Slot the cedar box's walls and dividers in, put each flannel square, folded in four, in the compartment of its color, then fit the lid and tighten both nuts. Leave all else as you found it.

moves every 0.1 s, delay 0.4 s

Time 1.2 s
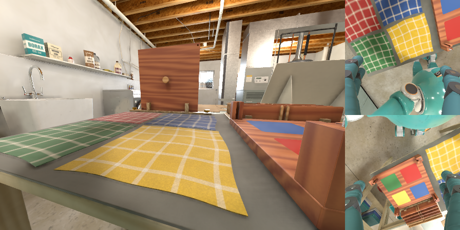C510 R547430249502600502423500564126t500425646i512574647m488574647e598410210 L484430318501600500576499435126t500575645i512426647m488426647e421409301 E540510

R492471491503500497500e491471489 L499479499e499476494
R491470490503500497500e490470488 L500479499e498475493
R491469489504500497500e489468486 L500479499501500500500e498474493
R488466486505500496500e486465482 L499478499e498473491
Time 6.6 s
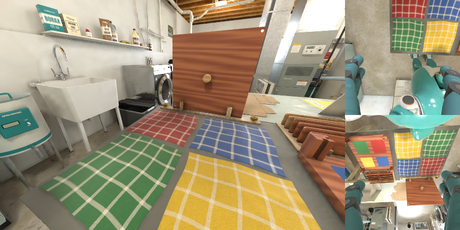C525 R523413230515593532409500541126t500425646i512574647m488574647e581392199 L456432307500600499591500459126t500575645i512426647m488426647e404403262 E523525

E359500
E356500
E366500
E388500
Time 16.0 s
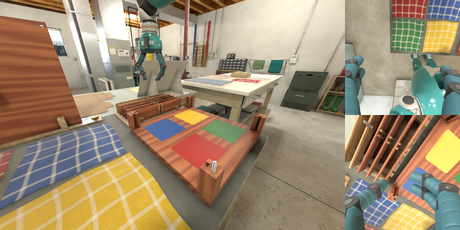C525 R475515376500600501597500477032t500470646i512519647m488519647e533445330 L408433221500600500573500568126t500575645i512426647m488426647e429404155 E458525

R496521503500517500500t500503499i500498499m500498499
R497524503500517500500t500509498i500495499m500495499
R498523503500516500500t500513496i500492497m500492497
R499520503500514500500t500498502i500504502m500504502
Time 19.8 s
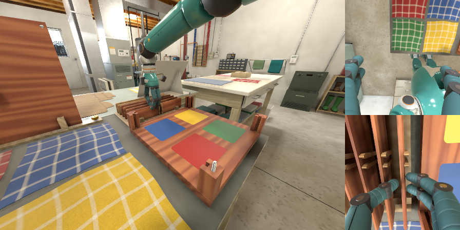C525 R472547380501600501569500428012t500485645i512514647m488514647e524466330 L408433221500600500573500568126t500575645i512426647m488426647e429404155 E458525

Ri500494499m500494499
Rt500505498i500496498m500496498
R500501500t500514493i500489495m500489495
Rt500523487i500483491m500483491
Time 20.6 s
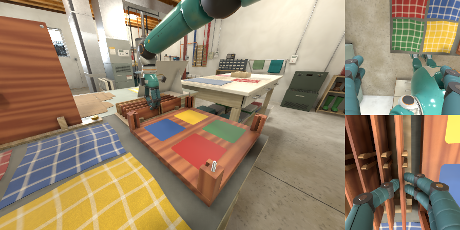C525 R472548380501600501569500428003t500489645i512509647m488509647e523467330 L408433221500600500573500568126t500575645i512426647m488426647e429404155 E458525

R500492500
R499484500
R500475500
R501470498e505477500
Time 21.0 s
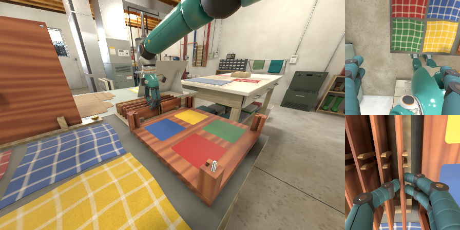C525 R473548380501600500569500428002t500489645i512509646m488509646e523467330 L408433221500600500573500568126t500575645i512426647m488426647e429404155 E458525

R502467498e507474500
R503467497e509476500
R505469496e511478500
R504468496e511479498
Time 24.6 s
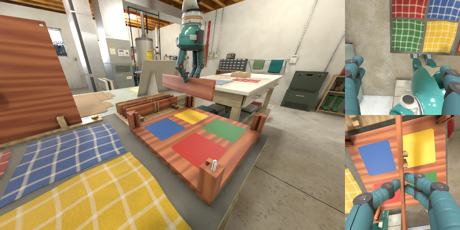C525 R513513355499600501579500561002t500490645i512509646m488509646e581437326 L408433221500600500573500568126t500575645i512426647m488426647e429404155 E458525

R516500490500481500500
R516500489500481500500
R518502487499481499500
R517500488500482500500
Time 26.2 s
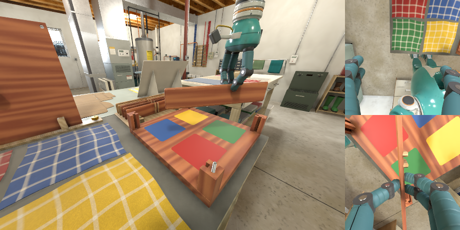C525 R542515334499600500476500597002t500490645i512509646m488509646e612447308 L409433221500600500573500568126t500575645i512426647m488426647e429404155 E458525

R512512488499483500500
R510512490500485500500e509508489
R508511491500489500500
R505508493500492500500
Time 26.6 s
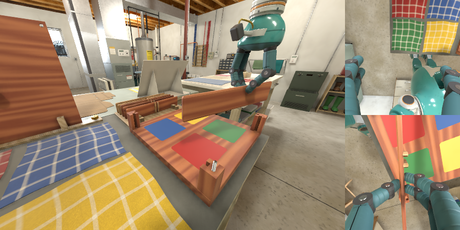C525 R549516328499600500449500586002t500490645i512509646m488509646e619449301 L409433221500600500573500568126t500575645i512426647m488426647e429404155 E458525

R503505496
R501501499500499500500
hold
hold
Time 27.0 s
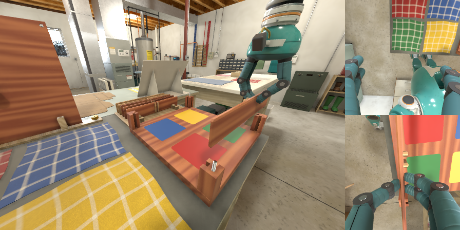C525 R553521324500600499433500574002t500490645i512509646m488509646e622452297 L409433221500600500573500568126t500575645i512426647m488426647e429404155 E458525

hold
R500502501500500501500
R500505501
R501506500500500501500
R501505500500500502500
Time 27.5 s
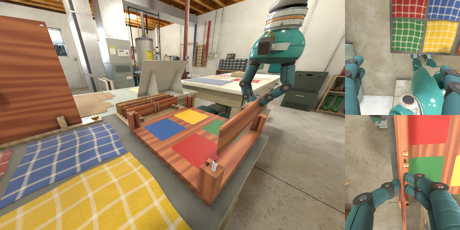C525 R553522324500600499431500573002t500490645i512509646m488509646e622452297 L408433221500600500573500568126t500575645i512426647m488426647e429404155 E458525

R500505499
R500506500500500502500
R501506500i500481490
R501505500500500501500
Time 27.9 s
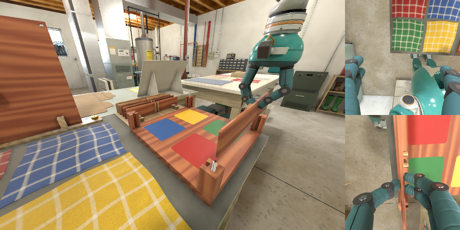C525 R554524324498600500431499572002t500490645i512509646m488509646e623452296 L408433221500600500573500568126t500575645i512426647m488426647e429404155 E458525

R500504500
R500503500
R500503500
R500503500
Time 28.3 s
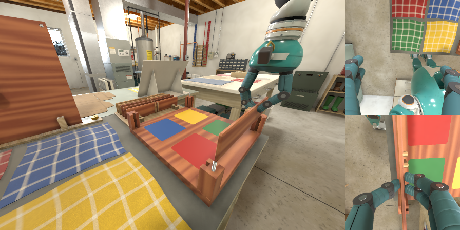C525 R554527324496600500431497572002t500490645i512509646m488509646e623452295 L408433221500600500573500568126t500575645i512426647m488426647e429404155 E458525

R500503500
R500503500
R500503500
R500503500
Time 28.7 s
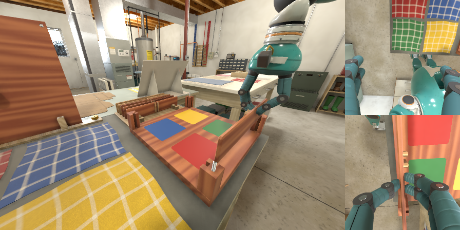C525 R554528324496600499431497572002t500490645i512509646m488509646e623452296 L408433221500600500573500568126t500575645i512426647m488426647e429404155 E458525

R500503500
R500503500
R500504500
R501505500
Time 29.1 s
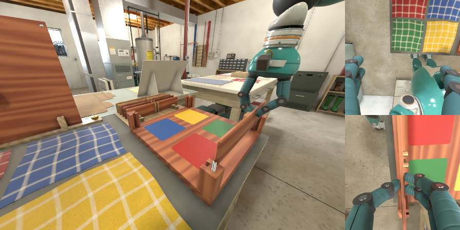C525 R554530324496600499431497572002t500490645i512509646m488509646e622452296 L408433221500600500573500568126t500575645i512426647m488426647e429404155 E458525

R501506501
R501499501
hold
hold
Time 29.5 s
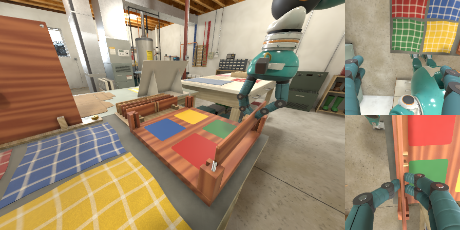C525 R554531324496600499431497572002t500490644i512509646m488508646e622451297 L408433221500600500573500568126t500575645i512426647m488426647e429404155 E458525

R501500501
hold
hold
hold
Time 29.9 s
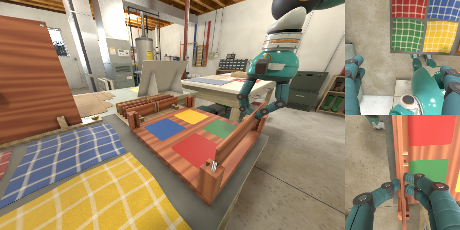C525 R554531324496600500431497572002t500490645i512509646m488508646e622451297 L408433221500600500573500568126t500575645i512426647m488426647e429404155 E458525

R502502501499501502500
R502503501
R502504501499500502500
R502504501
R503504501499500502500
R501500501500500500500
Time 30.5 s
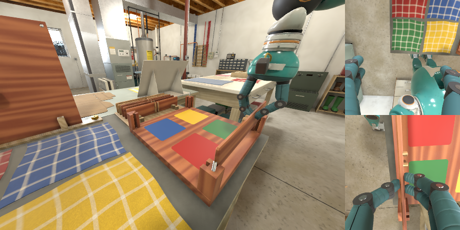C525 R554531324494600499432497573002t500490645i512509646m488508646e623451296 L408433221500600500573500568126t500575645i512426647m488426647e429404155 E458525

R501499502500500500500
hold
hold
hold
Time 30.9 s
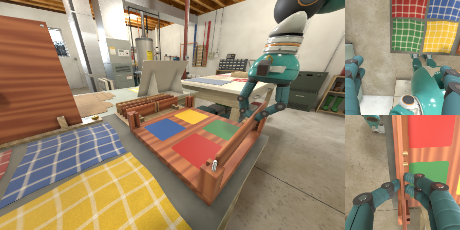C525 R554532323493600498431496572002t500490645i512509646m488508646e623451296 L408433221500600500573500568126t500575645i512426647m488426647e429404155 E458525

hold
R502500501
R502500501500501501500
R501500501
hold
R500500500
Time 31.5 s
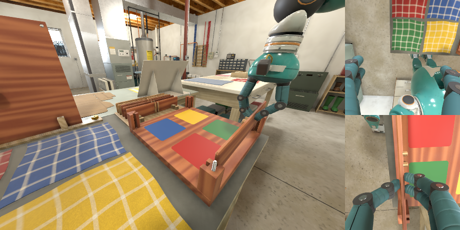C525 R554532323492600498431496572002t500490645i512509646m488508646e623451295 L408433221500600500573500568126t500575645i512426647m488426647e429404155 E458525

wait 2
R500501501499500501500
R501503501498500502500
R501504501
R502504502499500502500
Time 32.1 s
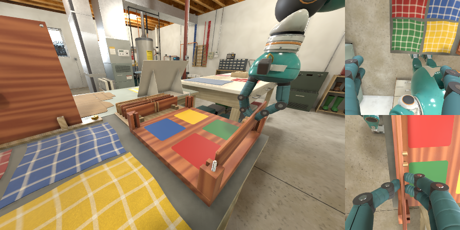C525 R554532323492600498432496573002t500490645i512509646m488508646e623452295 L408433221500600500573500568126t500575645i512426647m488426647e429404155 E458525

R502504502498500502500
R501500500500500500500
R501499501500500500500
hold
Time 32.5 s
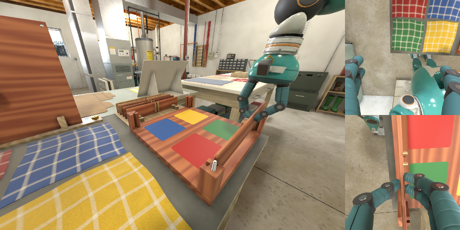C525 R553533323489599496431495573002t500490645i512509646m488508646e624452295 L408433221500600500573500568126t500575645i512426647m488426647e429404155 E458525

hold
hold
hold
hold
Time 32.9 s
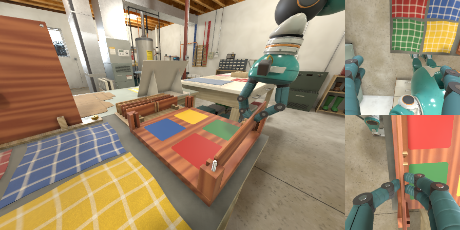C525 R553533323489599496431495573002t500490645i512509646m488508646e624452295 L408433221500600500573500568126t500575645i512426647m488426647e429404155 E458525

R502499502499500502500
R502498502498500503500
R502497501498501502500
R501497501498501502500
R501497501
R501497501499500502500
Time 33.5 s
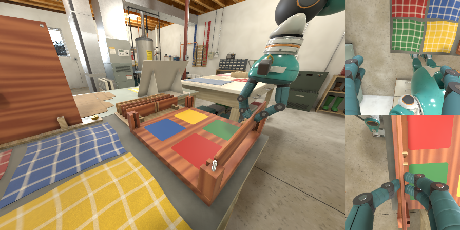C525 R554532323487599495431495573002t500490645i512509646m488508646e624452293 L408433221500600500573500568126t500575645i512426647m488426647e429404155 E458525

R500497501498500502500
R500497501
R500497501499500502500
R500497500498500502500
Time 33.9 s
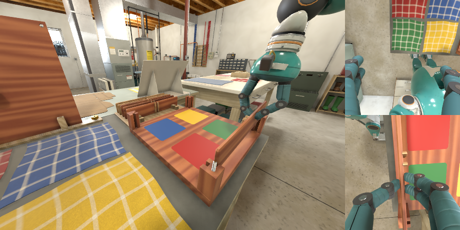C525 R554531324485599493432495573002t500490645i512509646m488508646e625452292 L408433221500600500573500568126t500575645i512426647m488426647e429404155 E458525

R500498500
R500499500
hold
hold
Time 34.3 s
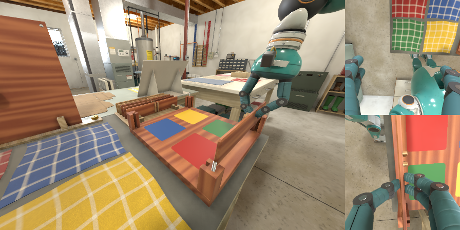C525 R554530324482598491432495573002t500490645i512509646m488508646e625453291 L408433221500600500573500568126t500575645i512426647m488426647e429404155 E458525

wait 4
R501500500
R502499500
hold
hold
R500501500
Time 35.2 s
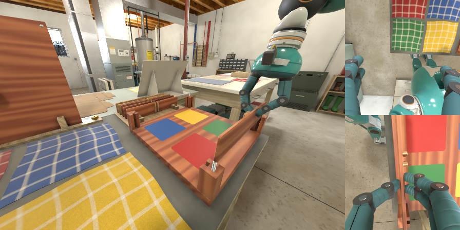C525 R554529324482598490432495573002t500490645i512509646m488508646e625453291 L408433221500600500573500568126t500575645i512426647m488426647e429404155 E458525

R500502500501500499500
R499502500
R499501499501500499500
R499501499
R499501500501500499500
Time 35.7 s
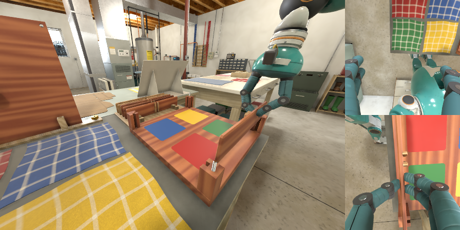C525 R554530324482598490432495573002t500490645i512509646m488508646e625453291 L408433221500600500573500568126t500575645i512426647m488426647e429404155 E458525

R500502500
R500502500
R500502500
R500503500
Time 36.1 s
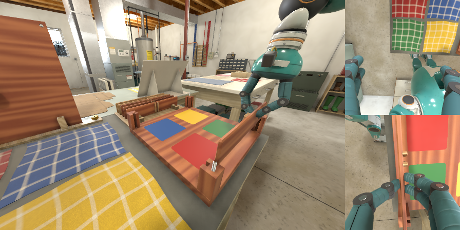C525 R554530324484598491432495573002t500490645i512509646m488508646e625452292 L408433221500600500573500568126t500575645i512426647m488426647e429404155 E458525

R501503500
R501503500
R500504499
R500505499t500521489i500480489m500483492
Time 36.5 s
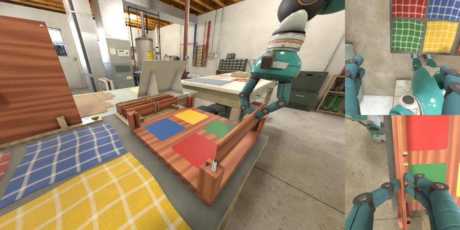C525 R554531324484598492432495573002t500490645i512509646m488508646e625452292 L408433221500600500573500568126t500575645i512426647m488426647e429404155 E458525

R500505500
R500505500
R500504500
R500504499
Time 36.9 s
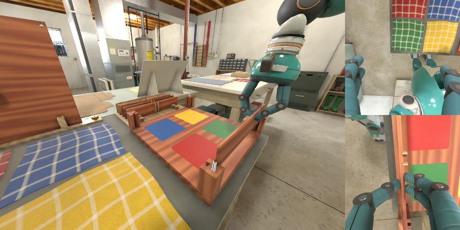C525 R554533323484598492432495573002t500490645i512509646m488509646e624452293 L408433221500600500573500568126t500575645i512426647m488426647e429404155 E458525

R500505499
R500505500
R500505500
R500506500
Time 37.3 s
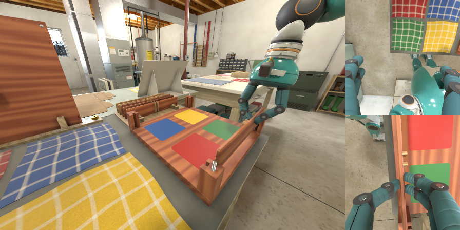C525 R554535324484598492432495573002t500489645i512508646m488509646e624451294 L408433221500600500573500568126t500575645i512426647m488426647e429404155 E458525

R500506500
R500505501
R500505500
R500505500
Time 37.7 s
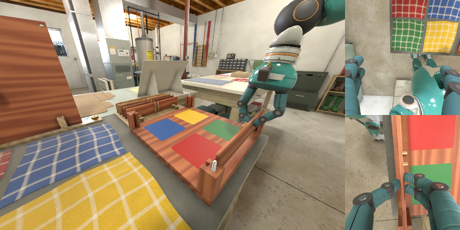C525 R554537323484598492432495573002t500489645i512508646m488508646e623451295 L408433221500600500573500568126t500575645i512426647m488426647e429404155 E458525

R500505500
R499505500
R499505500
R500505500
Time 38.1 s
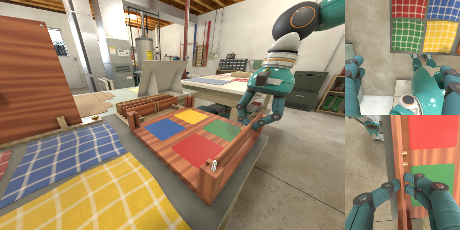C525 R554540324484598492432495573002t500489645i512508646m488508646e622450296 L408433221500600500573500568126t500575645i512426647m488426647e429404155 E458525

R500504500
R500503500
R500502500
R500502500
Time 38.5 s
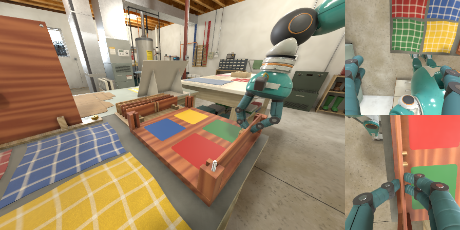C525 R554542324484598492432495573002t500489645i512508646m488509646e621450298 L408433221500600500573500568126t500575645i512426647m488426647e429404155 E458525

R500502501e497496503
R500502501e496495504
R501503500e497496503
R500500500e501502499
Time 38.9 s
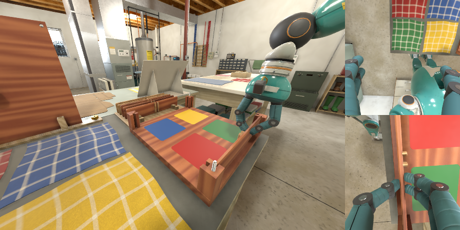C525 R554544324484598492432495573002t500489645i512508646m488509646e621450298 L408433221500600500573500568126t500575645i512426647m488426647e429404155 E458525

hold
hold
hold
hold
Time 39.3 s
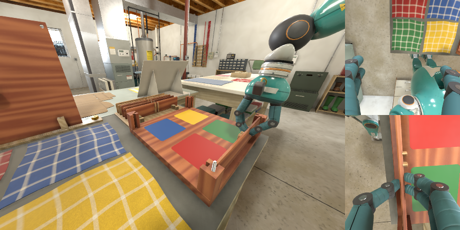C525 R554544324484598492432495573002t500489645i512508646m488508646e620449299 L408433221500600500573500568126t500575645i512426647m488426647e429404155 E458525

hold
Rt500511495i500490495m500491496
Rt500499500i500499500m500499500
Rt500499500i500501500m500501500
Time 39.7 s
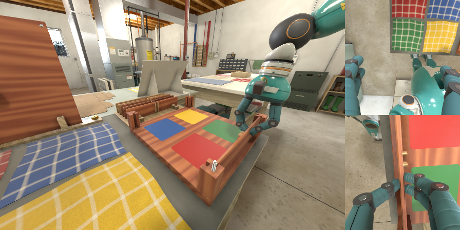C525 R554544324484598492432495573002t500489645i512508646m488509646e620449299 L408433221500600500573500568126t500575645i512426647m488426647e429404155 E458525

Rt500498500i500503500m500503500
Rt500497500i500504500m500504500
Rt500493500i500508500m500509500
Rm500507500
Rm500505500
hold
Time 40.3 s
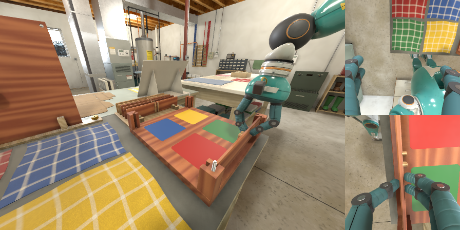C525 R554544324484598492432495573007t500487645i512511646m488511646e620449299 L408433221500600500573500568126t500575645i512426647m488426647e429404155 E458525

Ri500501500
Ri500501500
hold
R501497500
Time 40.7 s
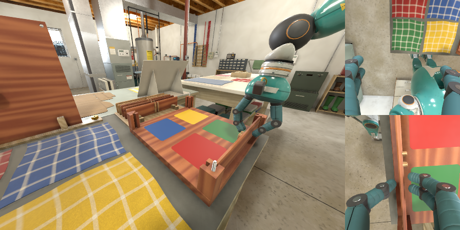C525 R554544324484598492432495573021t500480645i512518647m488519647e620449299 L408433221500600500573500568126t500575645i512426647m488426647e429404155 E458525

R501492500
R500487500
R501482500
R501484500
hold
R499499500
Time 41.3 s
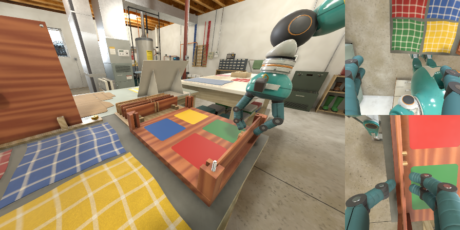C525 R554541324484598492432495573022t500480645i512519647m488519647e622449297 L408433221500600500573500568126t500575645i512426647m488426647e429404155 E458525

R500500500500500499500
hold
hold
B504498502
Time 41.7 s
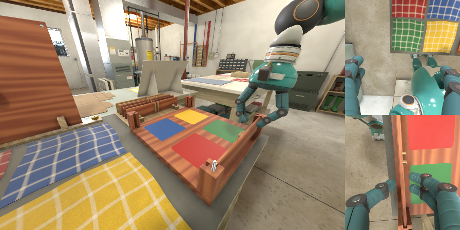C525 R554537324484598492432495573022t500480645i512519647m488519647e623449295 L408433221500600500573500568126t500575645i512426647m488426647e429404155 E458525

B515495509
B525491515
B528490517
B520492511
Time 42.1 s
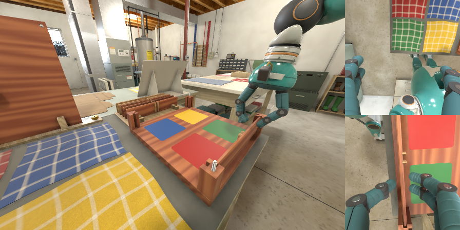C525 R554536324485599492432495573022t500480645i512519647m488519647e622449296 L408433221500600500573500568126t500575645i512426647m488426647e429404156 E458525

hold
hold
hold
hold
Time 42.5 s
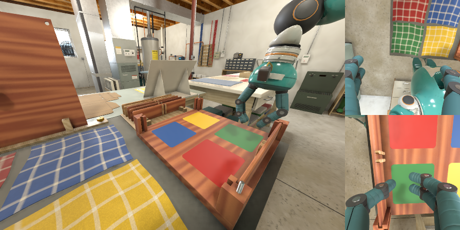C525 R553538325485599491433496574022t500480645i512519647m488519647e622450293 L406434224501600499574500567126t500575645i512426647m488426647e426405157 E458525

hold
hold
hold
hold
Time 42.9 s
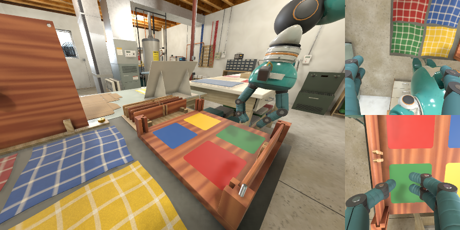C524 R555538322485599492434495575022t500480645i512519647m488519647e623451292 L407434222500600500575500566126t500575645i512426647m488426647e426405156 E458525

hold
hold
R494494504500504498500t500504500i500495500m500496500
R487487508501509496500
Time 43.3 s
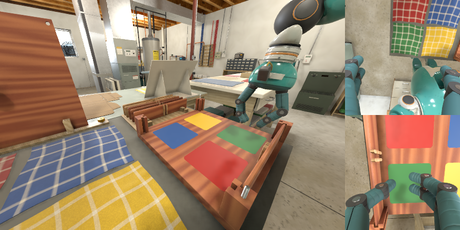C525 R555537321485599492434495575022t500480645i512519647m488519647e623450291 L407434221500600500575500566126t500575645i512426647m488426647e427405155 E458525

R480481513502513495500t500504500m500496500
R477478516502516493500t500505499i500496499m500496499
R476476517502518492500t500501500i500499500m500499500
R475477517502518493500
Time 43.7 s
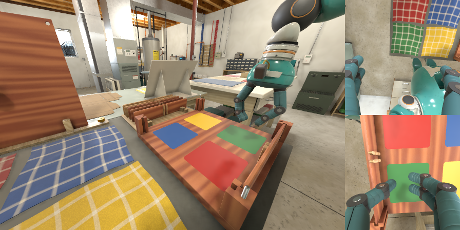C525 R553535323487599494439497579016t500483645i512516647m488516647e621450294 L407434221500600500575500566126t500575645i512426647m488426647e427405155 E458525

R478483515501518495500t500499501
R480489513500519497500i500501500
R484496511500519499500
R486500510501519500500
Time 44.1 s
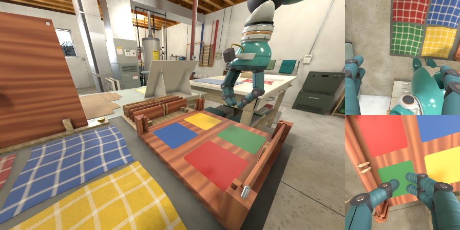C525 R543525330497600499461500592011t500485645i512513646m488514646e611447306 L407434221500600500575500566126t500575645i512426647m488426647e427405156 E458525

R486501510500519500500
R485500510500519500500
R485500510500519500500
R485501510500519500500
